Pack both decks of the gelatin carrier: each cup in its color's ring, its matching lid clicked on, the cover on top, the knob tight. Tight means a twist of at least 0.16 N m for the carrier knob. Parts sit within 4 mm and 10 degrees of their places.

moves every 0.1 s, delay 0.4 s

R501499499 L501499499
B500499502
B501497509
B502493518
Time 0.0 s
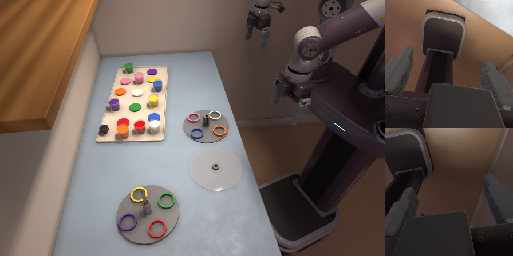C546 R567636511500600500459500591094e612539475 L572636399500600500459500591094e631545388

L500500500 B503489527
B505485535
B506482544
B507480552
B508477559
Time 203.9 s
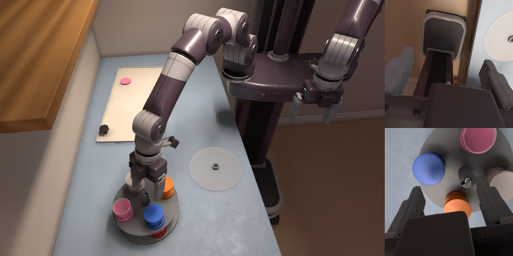C546 R464665352487598483421500561074e505573411 L588636391500600500400500500094e622546441

R486505559503512498500
R486506558503512497500
R485507558503513497500
R484508557503513498500
R484508557502512498500
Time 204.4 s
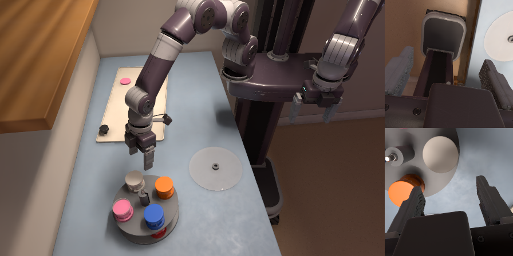C546 R455668382488599489436500577074e501566424 L588636390500600500400500500094e622546441

R485507557502512498500
R485506558502513498500
R484505558501513500500
R483505556500512502500
R483505556500512502500
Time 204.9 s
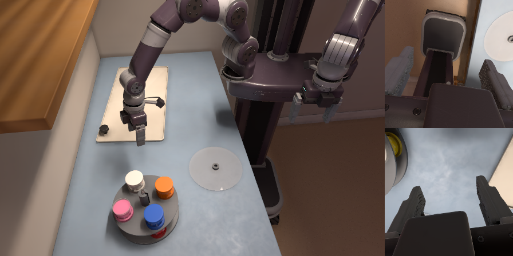C546 R447673411491599495455501589074e494565437 L588636390500600500400500500094e622546441

R483506558501512502500
R483506558501513503500
R483506558500513503500
R483506557500513504500
R483505556501512504500
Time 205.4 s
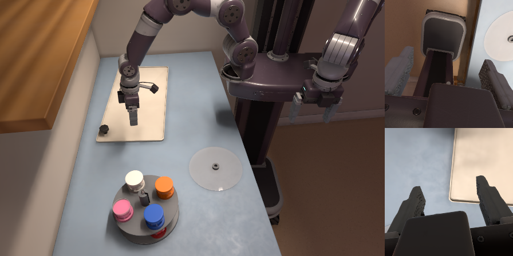C546 R436676444489599497477501597074e488566452 L588636391500600500400500500094e623546441

R483505556501512505500
R482506556501513506500
R482507556501513506500
R483508557501512506500
R483507557502512506500
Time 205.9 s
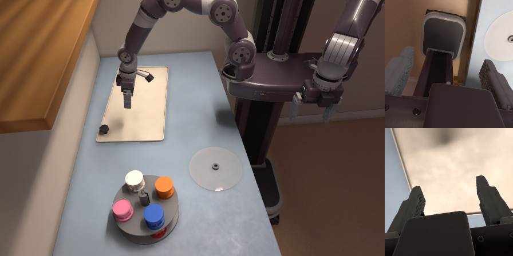C546 R428679470483598499497501600074e484570467 L588636391500600500400500500094e623546441

R483506558502513506500
R483507558502513506500
R483507558502513507500
R483506557503512506500
R482504557503512506500
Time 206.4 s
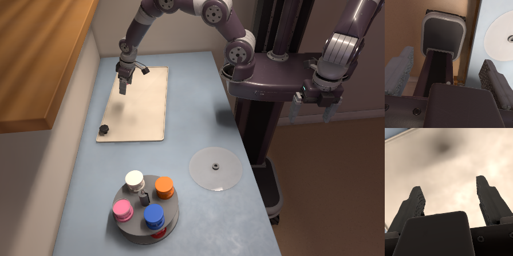C546 R418683499473596505520501598074e480578482 L588636391500600500400500500094e623546441

R483505557503513506500
R485507556503513506500
R487509551504512505500
R489511544504510505500
R491513530503507504500
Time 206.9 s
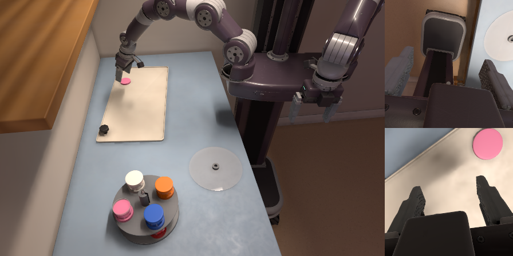C546 R408687532466593516543501590074e478591496 L588636391500600500400500500094e623546441

R494513517
R498508507
R500502502501501501500
hold
hold
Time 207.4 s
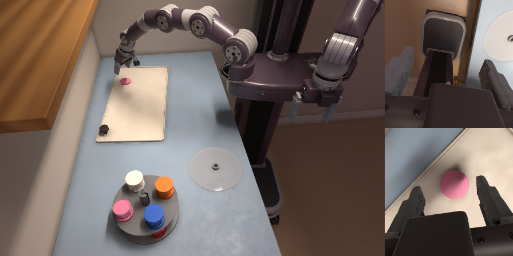C546 R403693548464590523554500584074e476607503 L588635391500600500400500500094e623546441

hold
hold
R501499498
R501499497
hold
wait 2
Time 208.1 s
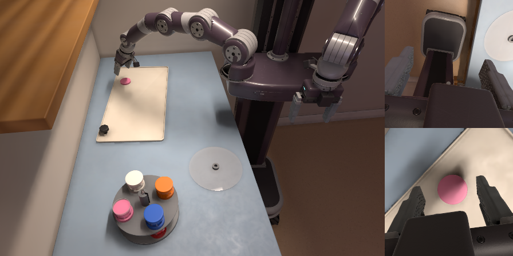C546 R403694549463590524555500584074e476608503 L588635391500600500400500500094e623546441

R502511500
R502523500
R502529500
R501528500
R501521500
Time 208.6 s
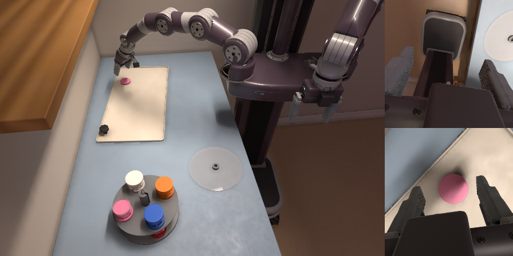C546 R403695548463590524555500584074e476609503 L588635391500600500400500500094e623546441

R501514500
R501508500
R501505499
R501502499
hold
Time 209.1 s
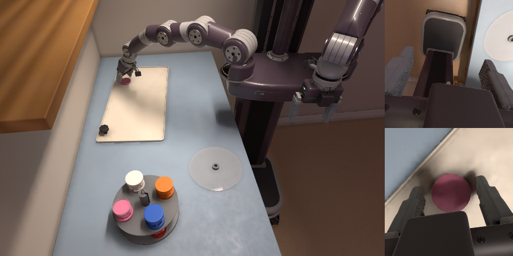C546 R403709549463590524555500584074e476622504 L588635391500600500400500500094e623546441

hold
R501498499500500500470
hold
hold
hold
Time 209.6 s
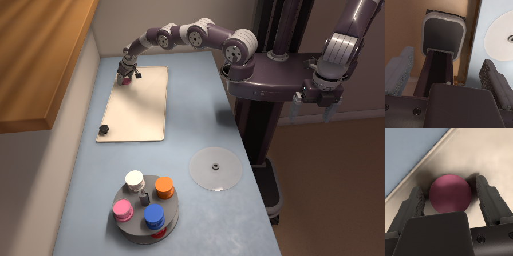C546 R403710549463590524555500584074e476624504 L588635391500600500400500500094e623546441

R501498498
R501497490
R501495479
R501492466500499500500
R502489456500497500500
R502487448500495500500
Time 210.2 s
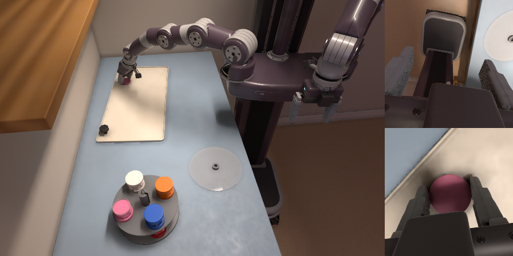C546 R403710548463590524555500584058e476622503 L588635391500600500400500500094e623546441

R502486445499494499500
R503487445499494499500
R503487445500494500500
R503487444500494500500
R504486443499494499500
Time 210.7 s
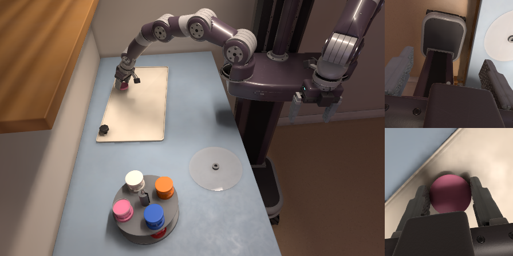C546 R403706528461589523551500586058e473606492 L588636391500600500400500500094e623546441

R506486443499494499500
R507486445500493500500
R507486445500493500500
R507487445499494499500
R508489445499494499500
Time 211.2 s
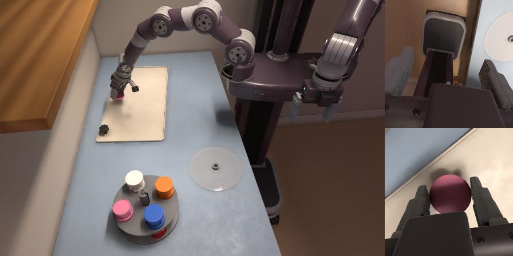C546 R405698496459590518540500592058e475596476 L588636391500600500400500500094e623546441

R509490445500494500500
R510488445500493500500
R510486446500493500500
R511486446499494499500
R512486446499494499500
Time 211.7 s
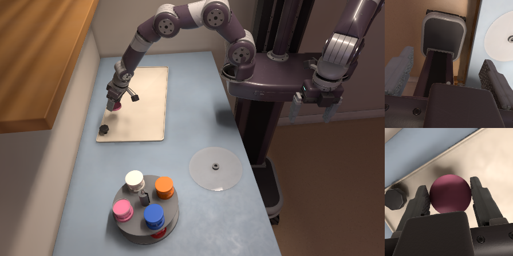C546 R408693470458590514531500595058e481590461 L588636391500600500400500500094e623546441

R511487446500494500500
R511487445500493500500
R511487445499493500500
R512487446499494500500
R514488447500494500500
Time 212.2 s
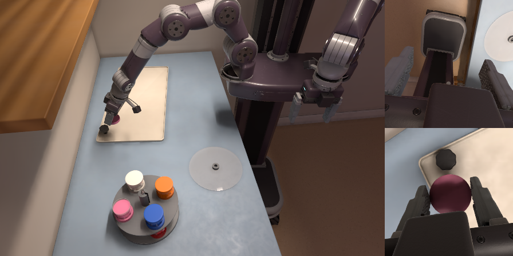C546 R414686439457590509519500598058e487585447 L588636391500600500400500500094e622546441

R514487447500493500500
R514487447499493499500
R515487448499494499500
R516487448500494500500
R516487448500494500500
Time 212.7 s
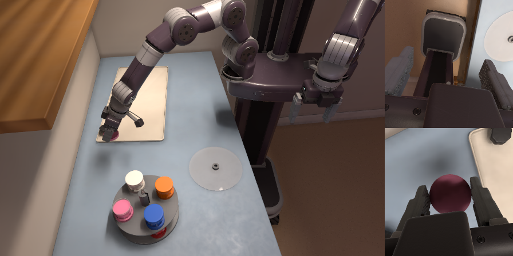C546 R419680413456590504508499600058e492583434 L588636390500600500400500500094e622546441

R517487448499493500500
R517487450499493500500
R518487451499494500500
R519487451499494500500
R520488450499493500500
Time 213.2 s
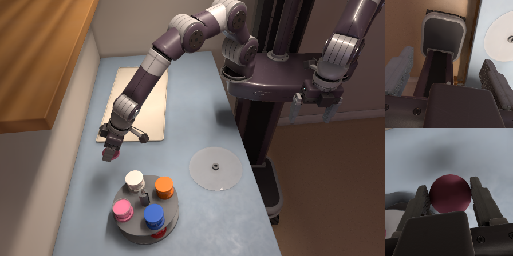C546 R428673382456590499496499600058e497583422 L588636390500600500400500500094e623546441

R520489450499493500500
R519492454500494500500
R516497461500495500500
R512503473
R508507484
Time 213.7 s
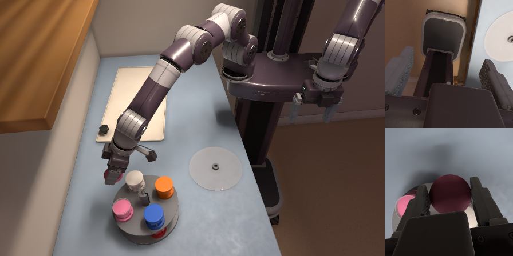C546 R437668358457590494486500599058e502587410 L588636390500600500400500500094e623546441

R504505494499499501500
R502501499
hold
hold
hold
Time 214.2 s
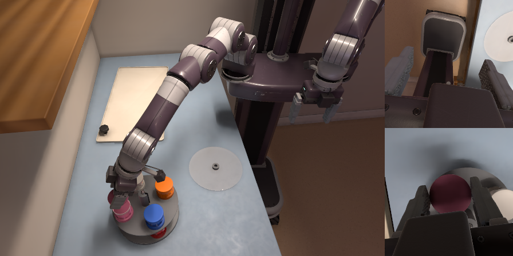C546 R443669342457590492480499598058e504595402 L588636390500600500400500500094e623546441

hold
hold
R501498503
hold
hold
hold
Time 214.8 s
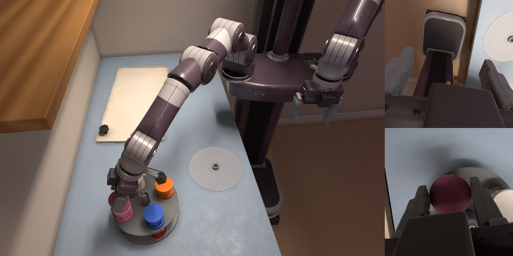C546 R443669342457590491479500598058e504594402 L588636390500600500400500500094e623546441

hold
R500508500
R500517500
R500521501
R501519501
R501514501
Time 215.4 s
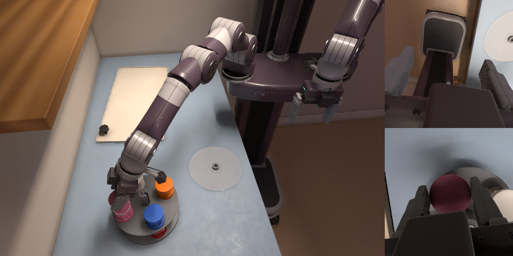C546 R443670343457590491480500598058e503595402 L588636390500600500400500500094e623546441

R502509501
R502507501
R501508501
R501507501
R502508501500500499500
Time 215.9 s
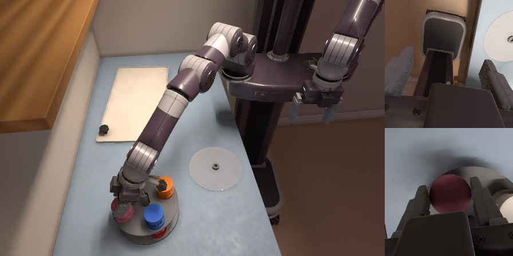C546 R443680343457590491479500598058e503601401 L588636390500600500400500500094e623546441

R501509501
hold
hold
hold
R501506501
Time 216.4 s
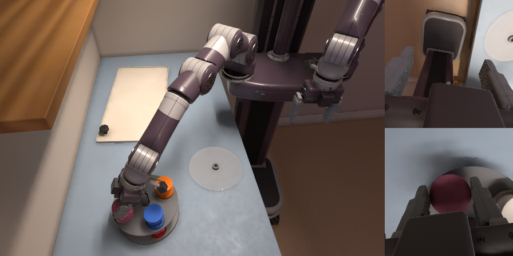C546 R443681342456589491479500598058e502603401 L588636391500600500400500500094e622546441

R501504501500500499516
hold
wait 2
R502495502
R502489503
R501481502
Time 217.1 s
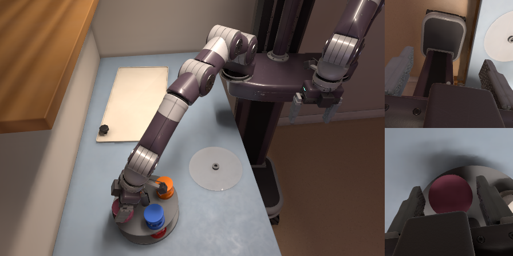C546 R442683342457590491479499598074e502604401 L588636390500600500400500500094e622546441

R504468504500500498500
R511461509501500496482
R524467518501500493500
R537481527502501490500
R544495532503501489500
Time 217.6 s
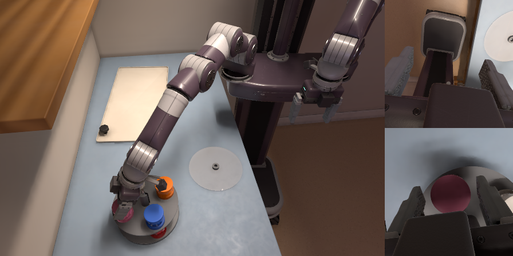C546 R443675343458590491479500598074e503597402 L588636390500600500400500500094e623546441

R547506534503500488500
R548512535503500488500
R547513535503500488500
R547514535503500488500
R547514534503500488500
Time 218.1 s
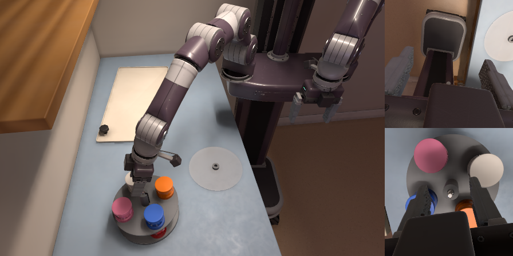C546 R461668356472596494479501598056e509579411 L588636390500600500400500500094e622546441

R547513534503500488500
R546512535503500489500
R546512535502500492500
R546513534501501495500
R545513534
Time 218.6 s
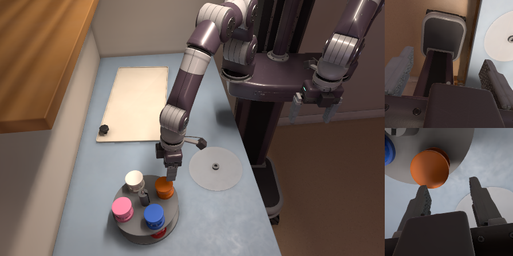C546 R485675373492600498479501598056e516571418 L588636390500600500400500500094e622546441

R544513534501500499500
R542517533
R539522531
R532526525
R525527518
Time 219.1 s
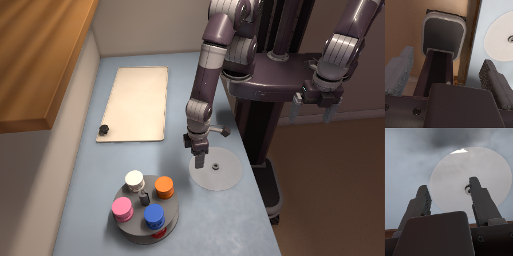C546 R510683392499600499479500598056e525567425 L588636390500600500400500500094e622546441

R515524511
R508518506
R503509503
hold
hold
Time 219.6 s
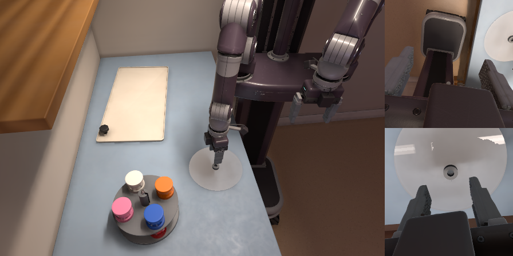C546 R522696401499600500479500598056e530572423 L588636390500600500400500500094e622546441

hold
R501510500
R501520499
R501523499
R500521499
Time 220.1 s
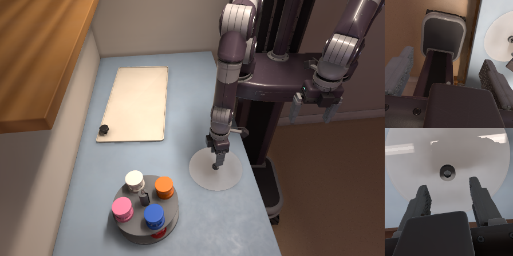C546 R523698402499600500480500598056e530574422 L588636390500600500400500500094e622546441

R500517500
R501512501
R501508501
R501505501
hold
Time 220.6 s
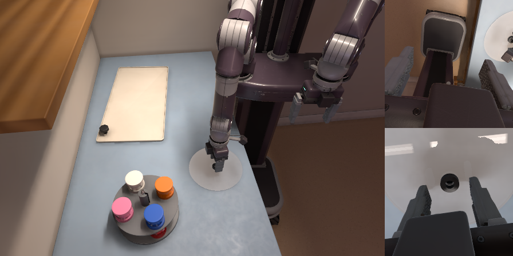C546 R523709401500600500479500598056e528583416 L588636390500600500400500500094e622546441

hold
R500499501500500500460
R500500501500500500460
R501500501500500500471
hold
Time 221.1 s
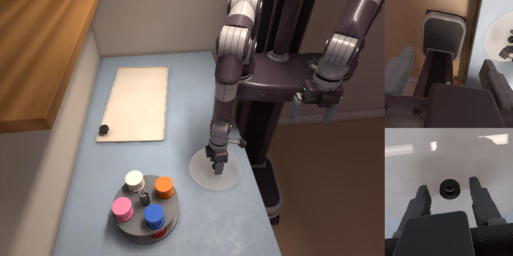C546 R523711401500600500479500598055e528586415 L588636390500600500400500500094e622546441

R501498501
R501492501
R501483500e503486510
R501468499
R502456500
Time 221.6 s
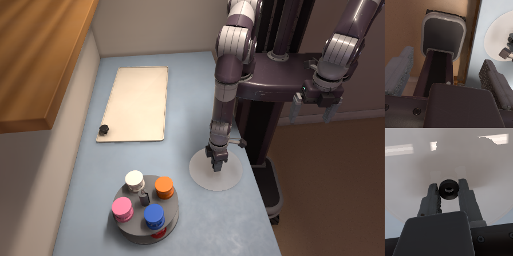C546 R523711401500600500479500598028e528586415 L588636390500600500400500500094e622546441

R501453500
R500458500
R499469500
R500480500
R500490500
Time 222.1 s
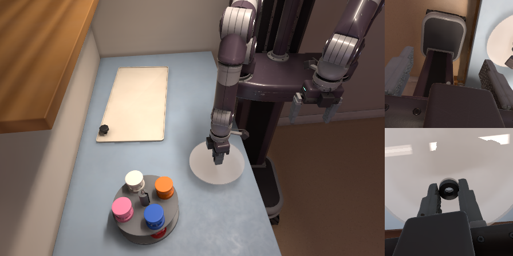C546 R523695401499600499479500598028e531572424 L588636390500600500400500500094e622546441

hold
hold
hold
B504500500
B516501500
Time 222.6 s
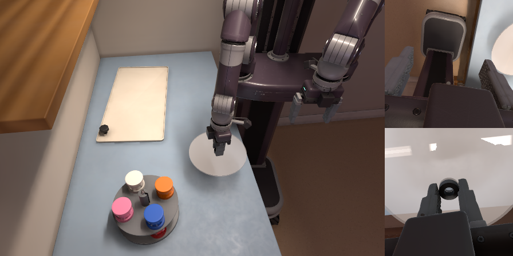C546 R523686401500600500479500598028e532565429 L588636390500600500400500500094e622546441

R501499500 B531503500
B544505499
B551505499
B550505500
B541504500
B527503500
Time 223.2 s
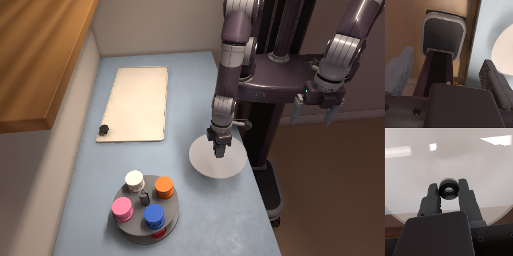C546 R524685391500600500480500598028e533565417 L589635380500600499400500501094e623546430

hold
hold
hold
hold
hold
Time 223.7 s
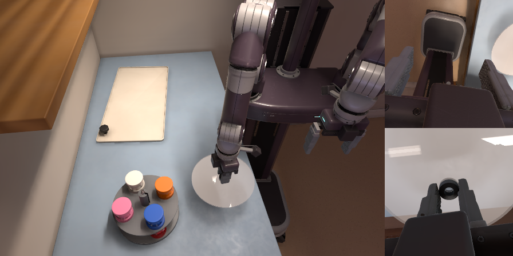C546 R526686371500600501479499598028e535565400 L591636360500600500400500501094e625546413

hold
hold
hold
R501491502
R500482500e501486503 Le500501500
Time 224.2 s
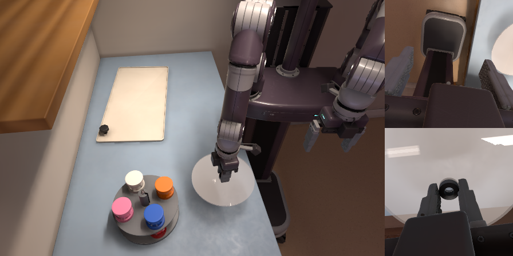C546 R526686372500600500480500598028e535565400 L591636361500600500400500501094e625546412

R496471497
R489465496
R474467493
R460475491
R451483488
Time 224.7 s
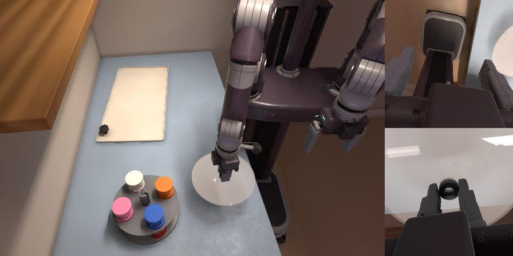C546 R525679371500600500479500598028e535560402 L590636361500600500400500501094e625546412

R448488486
R448490485
R448491485
R449491485
R450492485
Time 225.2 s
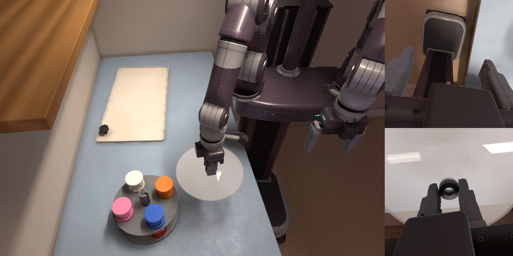C546 R507668367501600500479500598028e527556404 L591636362500600500400500501094e625546412

R450492486499500501500
R450493486
R456496487
R464501489
R476505493
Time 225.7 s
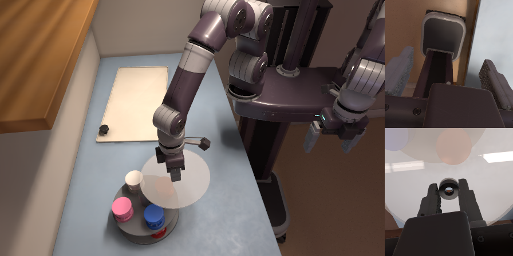C546 R478663358501600500479500598028e513562398 L590636361500600500400500501094e625546412

R487508497
R495505499
hold
R501498501
hold
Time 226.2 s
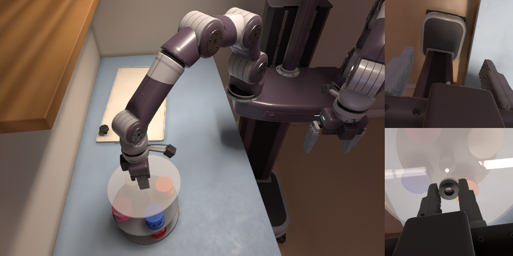C546 R461665353500600500479500598028e503570394 L590636361500600500400500501094e625546412

hold
hold
hold
R501498500
hold
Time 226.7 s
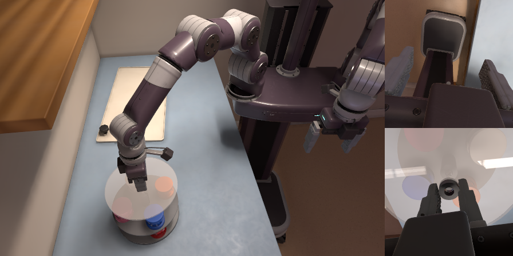C546 R461666353500600500479500598028e503571393 L590636361500600500400500501094e625546412

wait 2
R500504502
R499510503
R499515502
R501515501
R502513501
R502510502
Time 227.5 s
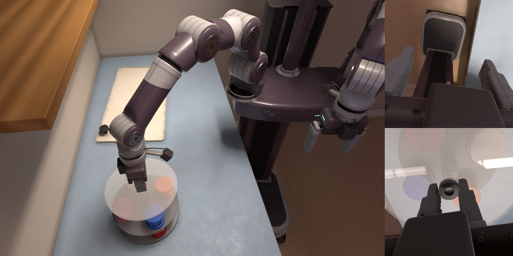C546 R461668353500600500479500598028e502572393 L590636361500600500400500501094e625546412

R501507502
R501504502
R501502502
hold
hold
